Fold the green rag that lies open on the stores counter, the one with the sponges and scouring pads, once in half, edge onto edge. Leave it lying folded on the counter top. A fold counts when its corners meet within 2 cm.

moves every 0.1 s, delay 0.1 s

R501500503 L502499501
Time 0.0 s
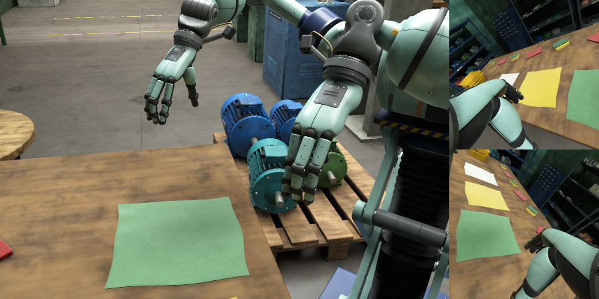C528 R478584461500600499443500418096t515488623i521606624m504606625r487607622e525530560 L534576380501600500556500583096t515512623i521394624m504394625r487393622e625548375

L501499502m500502500
Li498500500m500519499r500511501
Li496500500m500544485r500542494
Li495500500m501555462r502563467
R502499502 Lm502541456r503550448
Li498500500m502517469r503523456
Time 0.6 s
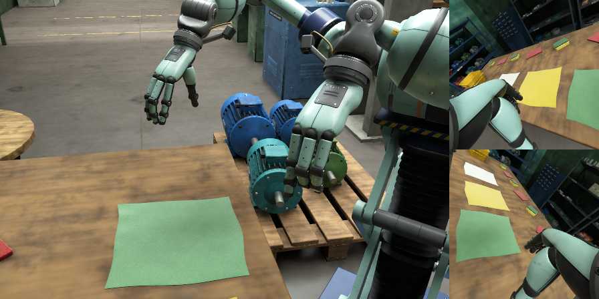C528 R478584461500600500443500418096t515488623i521606624m504606625r487607622e525530560 L534576380501600500556499583076t515512623i517395624m505448599r488450602e624548375

Lm501504488r501504479
R501499502 Lm500501494r500500492
Li499500500m500500496
R499502498500498500500t500503501i500497501m500496500r500496500 L499502504500498502500t500497501i500504501
R496505491500495500500t500507501i500493501m500493500r500493500 L497507509501495505500t500493502i500507502
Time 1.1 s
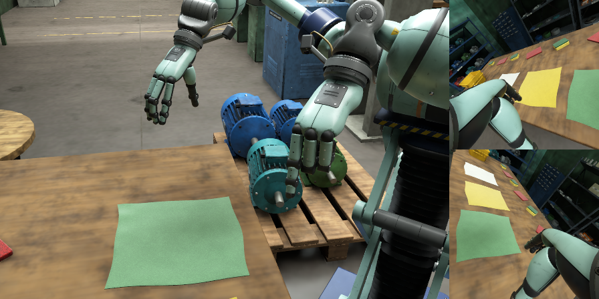C528 R478584461500600500443500418096t515488623i521606624m504606625r487607622e525531559 L534576381501600500556500583072t515512623i515395624m506457575r490460567e624549375

R493509484500491500500t500510501i500490501m500490500r500490500 L493513513502492507500t500490501i500509501
R491513479500489500500t500511500i500490500m500489500r500490500e467526473 L490516516502490509500t500489500i500510500e493509504
R490514478500489500500t500510500i500490500m500489500r500490500e469523470 L490517518502489510500t500490500i500510500e494502505
R490512481500489501500t500510500i500490500m500489500r500490500e474515470 L491516518503490510500t500490500i500510500e495498506
R491511482499490501500t500511500i500490500m500490500r500489500e481502468 L492515517503490510500t500490500i500510500e493498506
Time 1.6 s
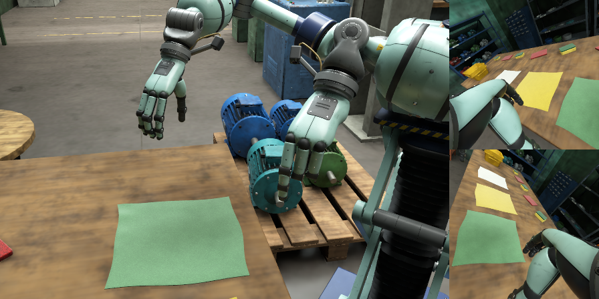C528 R473590449501600501459501409072t515503624i521590626m504590625r488591622e512541549 L529584388485599502541504591049t515497625i515410625m506456575r490460567e622550377

R491511479499489500500t500511500i500490500m500489500r500489500e484485461 L491515518502489510500t500489500i500511500e491499509
R489513474499488501500t500501500i500498500m500497500r500494500e484479453 L490518520503488511500t500490500i500505500e488508510
R487514470499487501500t501512499i500493499m500497499r500495500e483485448 L488520521503488512500t500497500i500505500e485517511
R487515469499486501500t499500500i500498500m500498500r500499500e483494446 L488522521503487512500t500498500i500504500e484522511
R488515469499486501500t500503500i500495500m500495500r500497500 L488521521503487512500t500498500i500503500e482522515
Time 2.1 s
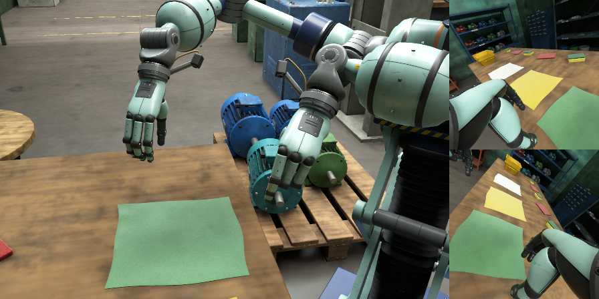C528 R466597434501600501480501402048t515516624i521578625m504580625r488579622e505537531 L522594398465594501519506598031t515485625i515422625m506456575r490460567e615553383

R488515470499486501500t500504500i500497500m500499500 L488520522503487512500t500500499
R489514470499486501500t501521496i500489498m500496499 L489521522503487512500t500492499i500509499m500500498r500499498e482529518
R489514469499486501500t500501500i500499500m500499500r500499500 L489521521503487512500t500498500i500501500m500500499r500500499e483530519
R490513472500488501500i500503501 L490519519503488510500
R493511479500491500500 L492515516502491508500i500496500m500500501r500500501
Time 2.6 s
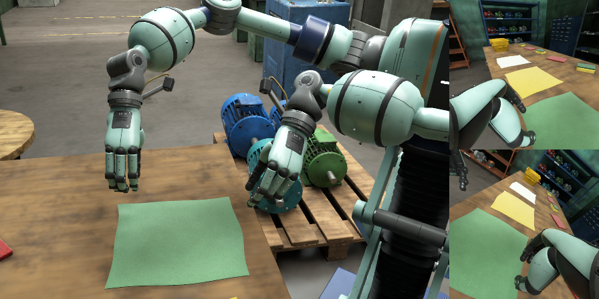C528 R459606417500600500507500400034t515525623i521572625m504576625r488577622e500542508 L514605408445583495494502600023t515480624i515428625m506456573r490460565e606565393

R497505488499494500500i500502500 L495508511501495506500
L499502505500498503500
R502498501
R502498502
hold
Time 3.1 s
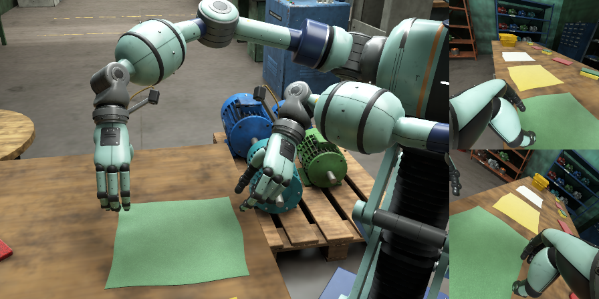C528 R457608412500600500514500401043t515518624i521575625m504576625r488576622e499544503 L512608412440580492487500599026t515481624i515425625m506456574r490460566e605568395

hold
hold
R503498503 L502499502
hold
R502498503
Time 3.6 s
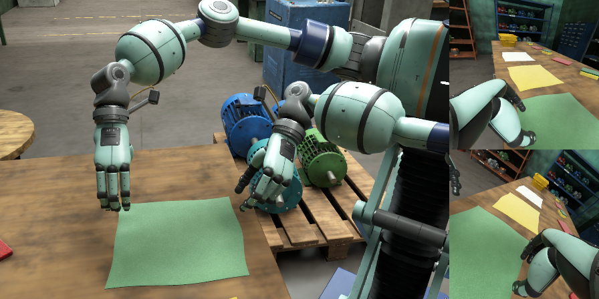C528 R457608412500600500514500401043t515518624i521575625m504576625r488576622e499544503 L512608412440580492487500599026t515481624i515425625m506456574r490460566e605568395

hold
hold
R504502492499500503500 L495506499
R506507481499500505500 L488513498500499500500e496516509
R508513477499500506500 L487520496e495523511
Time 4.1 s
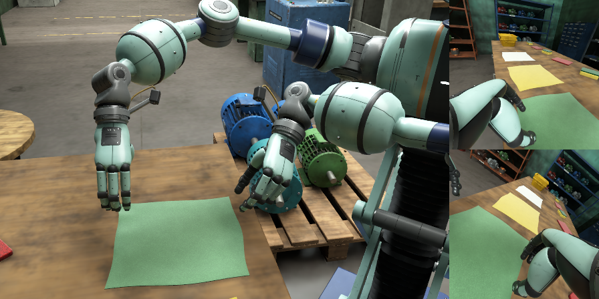C528 R458609410498600499514499401043t515518624i521575625m504576625r488576622e499544501 L510610411440580492487500599026t515481624i515425625m506456574r490460566e604570397

R507518479498500507500 L489524495e497523509
R505519486e501508473 L495523494e500524504
R503518493499500503500e502506471 L500520496e503524502
R503515497e502505474 L502517497e503521501
R502513500e502507477 L501514499e501514503
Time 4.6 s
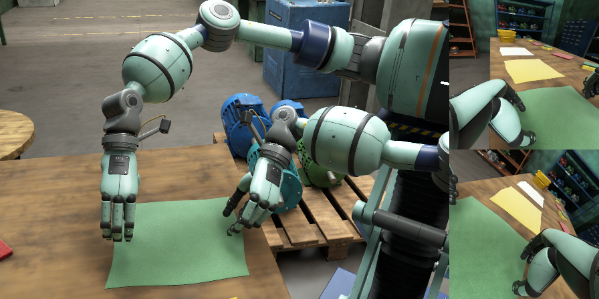C528 R460619401490599497514499401043t515518624i521575625m504576625r488576622e500544493 L506622408440580492486500599026t515482624i515425625m506456574r490460566e604582399

R501511502e502507478 L501512501e501511504
R501510503e502508479 L501511502e501512504
R501505502e502507481 L501509501t498501500
R501503502e501509485
Lt496502500i498500500
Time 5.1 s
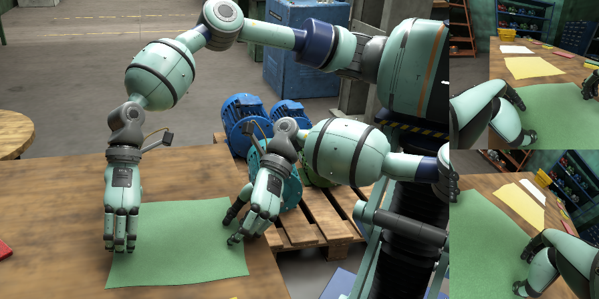C528 R460623401489599497514498401043t514518624i521575625m504576625r488576622e501542490 L506625408439579491486501599026t518481624i517424625m506456574r490460566e605584400

Lt495502500i497500500
Rt501502500i500499500m500499500r500498500 Lt496499500
Rt501505500i500495500m500495500r500495500 L500506501t497496500i498503500
Rr500495500 L500503501
Ri500495500m500495500r500495500 Li499504500
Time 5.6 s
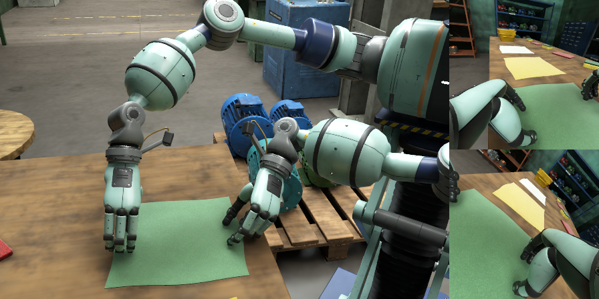C528 R460623401489599497514498401038t514519624i521573625m504573625r488573622e501542490 L506625408439579491486501599025t517480624i516424625m506456574r490460566e604584400

Rt501504500i500495500m500495500r500495500 Lt498496500
Ri500495500r500495500 Lt498496500i499504500
Rt501504500i500495500m500495500r500495500 Lt498496500i499504500
R501502502t501504500i500495500m500495500r500495500 Lt498496500i499505500
Rt500504500i500495500m500495500r500495500 Lt498496500
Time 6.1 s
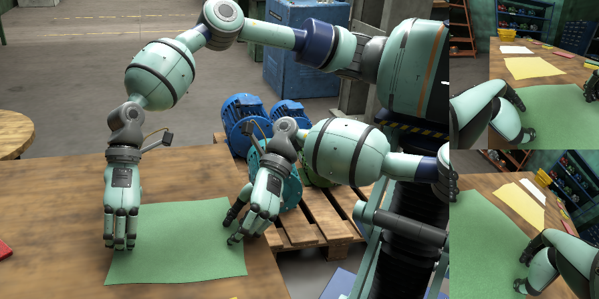C528 R460623401489599497514498401028t515523624i521566625m504566625r488565622e501542490 L506625408440579491486501599020t517476625i516425626m506456574r490460566e604584400

Rt500504500i500495500m500495500r500495500 Lt498495500i499506500
Rt500505500i500495500m500495500r500495500 Lt498495500
Rt501505500i500494500m500495500r500495500 Lt498495499i499507499
Rt501505500i500494500m500495500r500495500 Lt498495499i499508499
Rt501505500i500494500m500495500r500495500 Li500508499
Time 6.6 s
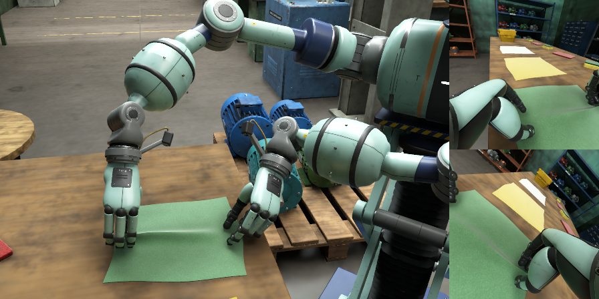C528 R460623400490599497514498401014t515529624i521559626m504558625r488557622e501542490 L506625408440579491486501599013t516470624i515428626m506456574r490460566e604584400

Rt500505500i500493499m500495500r500494500 Lt499497500
Rt500505500i500493499m500495500r500494500 Li500506499
Rt500505500i500494499m500495500r500494500 Lt499497500i500506500
Rt500505500i500495499m500495500 Lt499497500
Rt500506500m500495500 Li500505500
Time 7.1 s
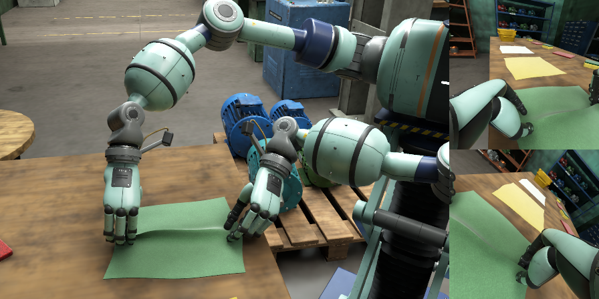C528 R460623401490599496514498401001t515535625i521551626m504551626r488549622e501542490 L506625408440579491486501599006t517466624i516435626m506456574r490460566e604584400

R501503502t500504499i500497499m500499499 L500504501t499496500i500506500
Rt501509497i499494498m500497498 Li500507500
Rt501514496i499491497m500496498 Lt499496500i500508499
Rt501515495i499490496m500495498 Lt499495500i501510499
Lt499494500i501510499
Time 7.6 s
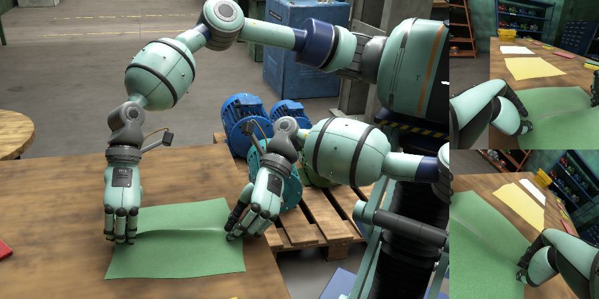C528 R460623400490599497514498401000t515537625i522551626m504548625r488547622e501542490 L506625408440579491486501599000t516463625i516439627m506456574r490460566e604584400

Lt499494500i501509499
Lt498493499i501508498
Lt497494499i500507498
Lt497496499i500504499
Lt498492497i501509497m500500499r500500499
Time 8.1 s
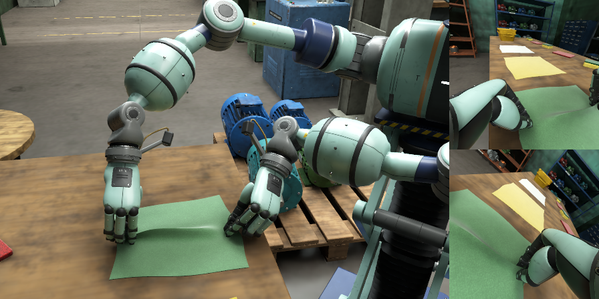C528 R460623401490599496514498401000t515537625i522551626m503548625r488547622e501542490 L506625408440579492486500599000t518459626i516447626m506456574r490460566e605584400

Lt505503500m500500498r500500498
Lt505509502
Lt505511502
Lt505511501i501503499
Lt506511501
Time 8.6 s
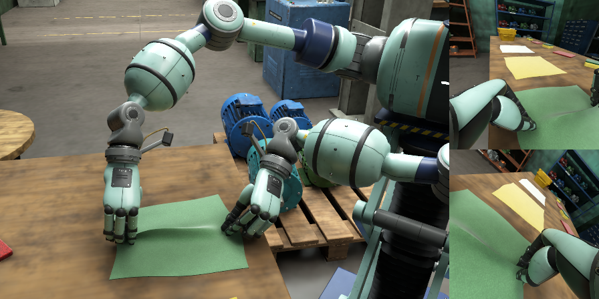C528 R460623400490599496514498401000t515537625i522551626m503548625r488547622e501542490 L506625408440580491486500599000t524468627i518455624m506456572r490460564e605585400

Lt505511500
Lt500510500
Lt497507500
Lt496509500
Lt497510499
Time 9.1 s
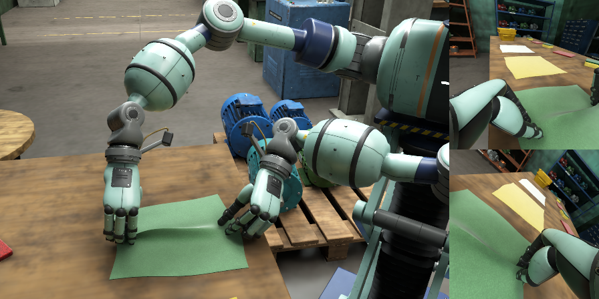C528 R460623400490599496514498401000t515537625i522551626m503548625r488547622e501542490 L506626408440580491486500599012t526483628i518455623m506456572r490460564e605585400

Lt498509499
Lt498509499
Lt499508499
hold
L500502500
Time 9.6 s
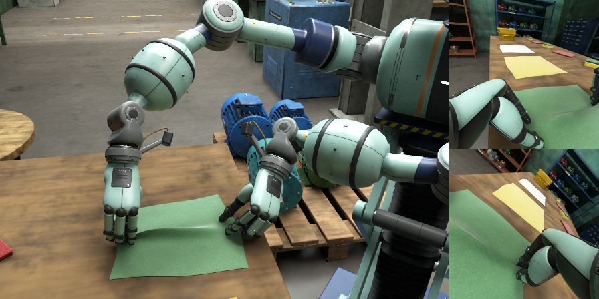C528 R460623400490599496514498401000t515537625i522551626m503548625r488547622e501542490 L506626408440580491486500599026t523496627i518455624m506456572r490460564e605585400

L501502497500501500500t500501500
L501502492500503499500
L502502488500505499500t500499500
Rt501513496 L502501487500505500500
L502501487500504500500
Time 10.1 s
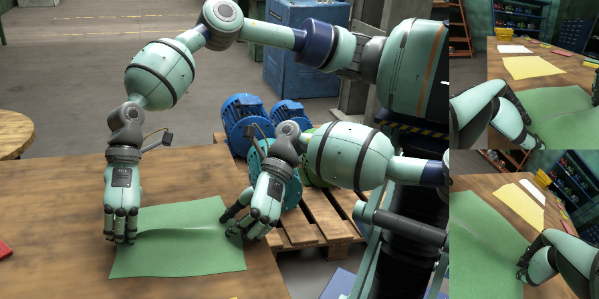C528 R460623400490599496514498401000t515537625i522551626m503548625r488547622e501542490 L507626405440580495491500600026t524498626i519458622m506456572r490460564e607585395

L501501489500504500500
L500499493
L500494496500501499500
L500489500
L501487504500499500500t499501499
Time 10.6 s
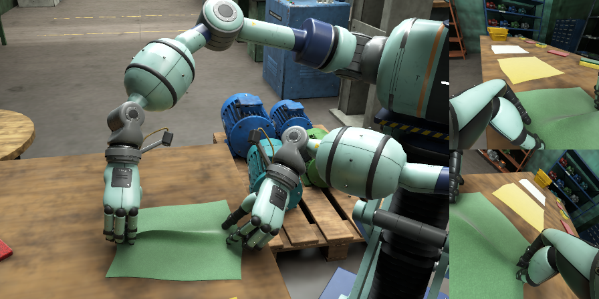C528 R460623400490599496514498401000t515537625i522551626m503548625r488547622e501542490 L507624400440580497496500600027t523497626i518455624m506456572r490460564e609584392

L501489506
Lt499502499
Lt499501499
hold
hold
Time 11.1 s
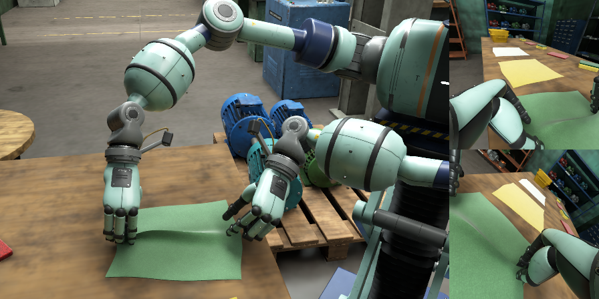C528 R460623400490599496514498401000t515537625i522551626m503548625r488547622e501542490 L507621402440580497495500600028t522499625i518454624m506456572r490460564e609582393

L499499505499497500500t493483500i498481503m500500502r500500502
L498499509499495500500i497472502
L498500511499497500500i498474500
L499501509498499500500i499485499
L500502505
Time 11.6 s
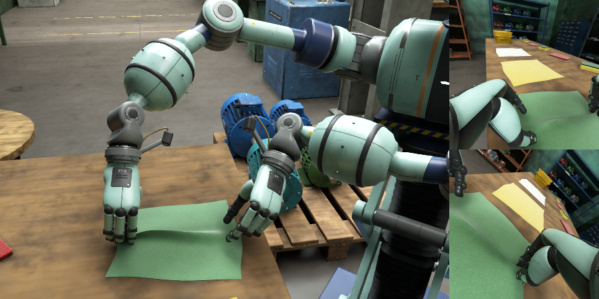C528 R460623400490599496514498401000t515537625i522551626m503548625r488547622e501542490 L506621405440580493490502600026t515482625i516426625m506456574r490460566e606583397

L500504502e498500503
L500506501
L500507501
L501508501
L501508501
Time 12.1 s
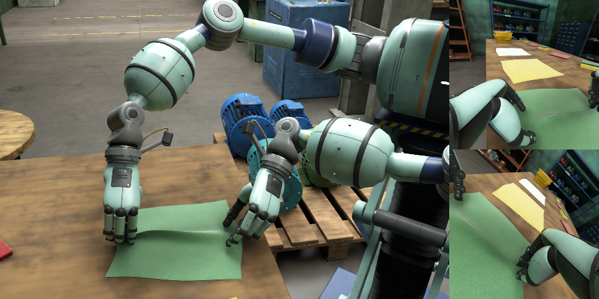C528 R460623400490599496514498401000t515537625i522551626m503548625r488547622e501542490 L506624406440580492490503599027t515482625i515424625m506456574r490460566e606584398

hold
L500504500
Lt497501499
hold
Lt497497500i500501500
Lt498493500i500505500
Lt498489500i500508500
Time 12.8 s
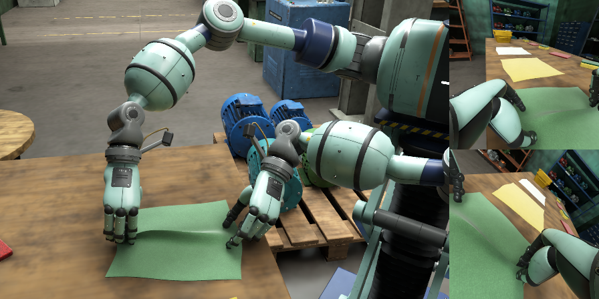C528 R460623400490599496514498401000t515537625i522551626m503548625r488547622e501542490 L506625406440579493491502600026t517481624i515425625m506456574r490460566e606584398

Li500510500
L500503500498499499500t498493499i500506499m500500499r500500499
Lt498487496i501514496m500500497r500500497
L501503500499500499500t499481494i502519494
Li502515495m500500497r500500497
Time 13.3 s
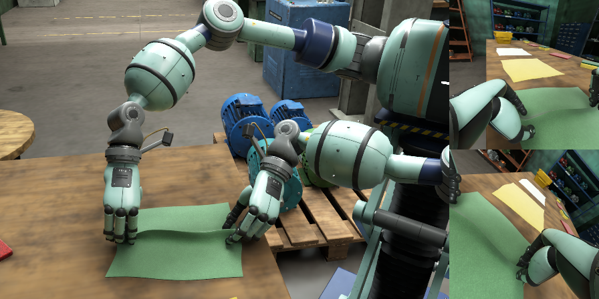C528 R460623400490599496514498401000t515537625i522551626m503548625r488547622e501542490 L506625406440580491490504599003t518467622i516440623m506456572r490460564e605584398

Lm500500497r500500497
L500500501t499492498i501506498m500500497
Lt499494499i501505499m500500497r500500497
Lt499496500i500504500m500500497
Lt499499500i500502500m500500497r500499497
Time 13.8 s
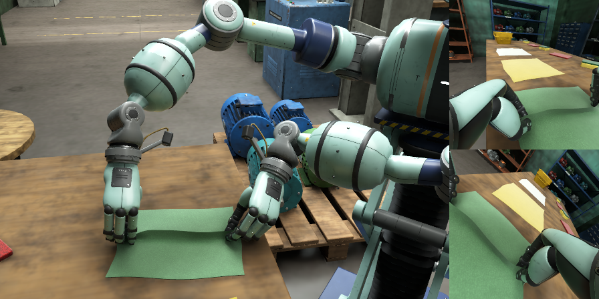C528 R460623400490599496514498401000t515537625i522551626m503548625r488547622e501542490 L506625405440580491490504599000t517460621i517445622m506456568r490459560e605584398

Lt499501501i500501501m500500497r500499497
Li500500501r500499498
L500501501497500500500t498504501i499498501m500500501r500500501
L500500502495500500500t498509502i499493501m500502504r500501505e499505505
L500500502496500499500t498512502i499490501m500500507r500500507e499508506
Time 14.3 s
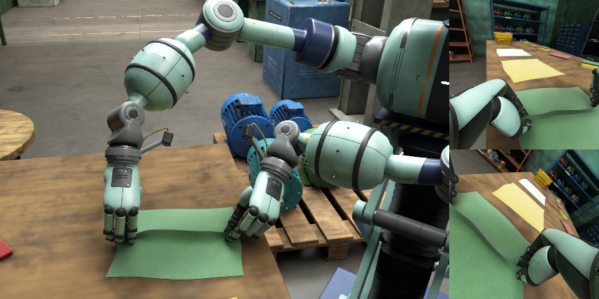C528 R460623400490599496514498401000t515537625i522551626m503548625r488547622e501542490 L506625405440579489490507599000t517461622i516444624m507456566r490459558e605584399

Lt498512502i499491501r500501506e500509505
Lt497512502m500499504r500501505
Lt497510502
Lt496510502m500500502r500500501
Lt496510501
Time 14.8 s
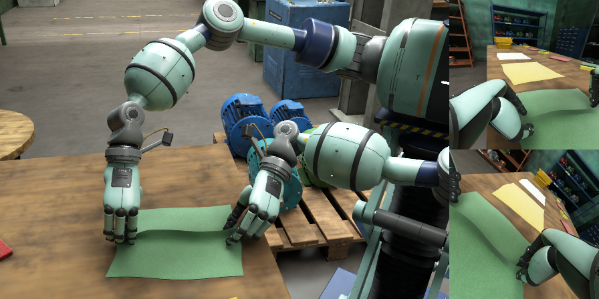C528 R460623400490599496514498401000t515537625i522551626m503548625r488547622e501542490 L506625405441579487490509599010t518470624i515434625m507457573r490460566e605586400

L500502501502500500500t495510501
L500503500505500500500t494509501
L500503500506500500500t494508501
L500503501505500500500t494507501
L500503502503501500500
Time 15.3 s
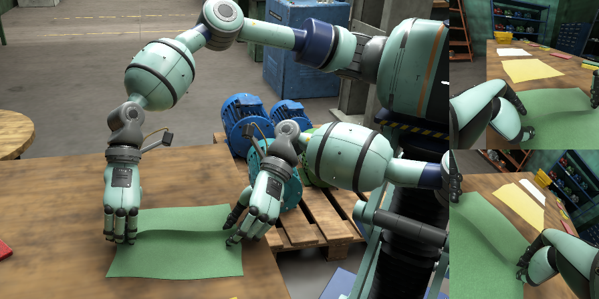C528 R460623400490599496514498401000t515537625i522551626m503548625r488547622e501542490 L506625405440580492490502599014t516474624i515433625m507456574r490460566e606587398

Lt494506501
Lt494505501
Lt493504500
Lt496501500i500502500
L501503502501500500500t498495500i500505500
L501503501t499495500
Lt499494500i500505500
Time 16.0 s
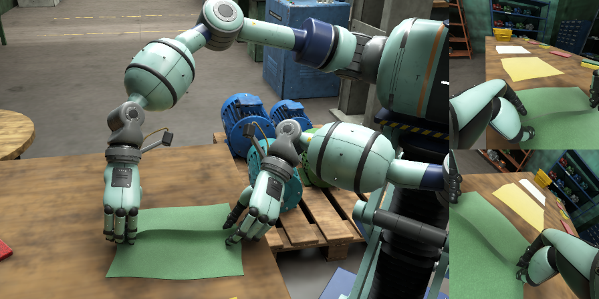C528 R460623400490599496514498401000t515537625i522551626m503548625r488547622e501542490 L506625406439579494490500600012t516473625i515436626m507456574r490460566e607587398

Lt499493499i501506500
Lt498494499i500506500
Lt498494500i500507500
Li500507500
L500503502500500499500t499495500i501508499
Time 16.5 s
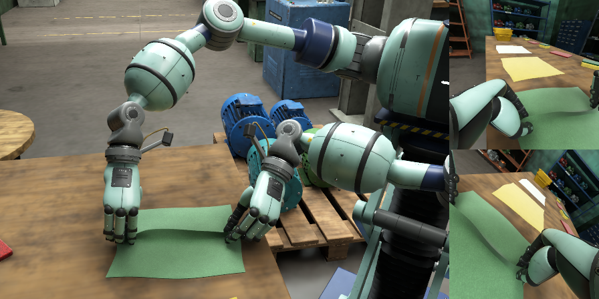C528 R460623400490599496514498401000t515537625i522551626m503548625r488547622e501542490 L506625405439579494490500600000t516465625i516442626m507456574r490460566e607587398

Lt499494499i501508498
Lt499494499i501507498
hold
Li501506498
L500503499t499490497i502511497m500500498r500500498
Lt500486495i503515495m500500497r500500497
Lm500500497r500500497
Lm500500497r500500497
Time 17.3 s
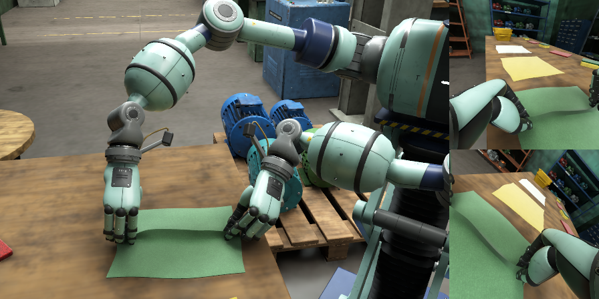C528 R460623400490599496514498401000t515537625i522551626m503548625r488547622e501542490 L506625406440580494490500600000t517461625i518447626m507456571r490460564e606587398

Lm500500497r500500497
Lm500500497r500500497
Lm500500497r500500497
R501500502 L500499500m500500497r500499497
R501494502 L500493500m500500497
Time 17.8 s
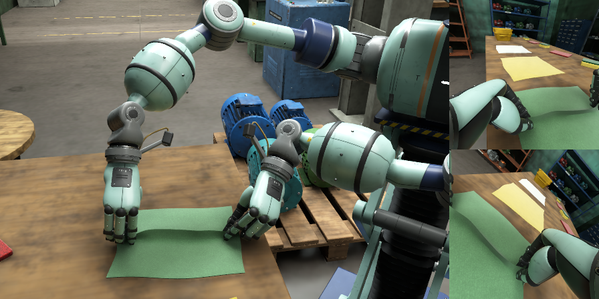C528 R460623400490599496514498401000t515537625i522551626m503548625r488547622e501542490 L506625406440580494490500600000t518462625i519448626m507456567r490460559e606587398

R501485502500502500500e501503492 L500484500m500500497r500499498
R502475502500503500500e501501496 L501476501t498489496i499510496m500499498r500499498
R501467500498505500500e501499496 L500469496499502500500t498492497i499507497r500499499e499482494
R497463496495507500500e501499495 L497463486498505500500m500500501r500499501e503470487
R493464490494509500500e500504493 L494464475498508500500m500500502r500500502e506470482
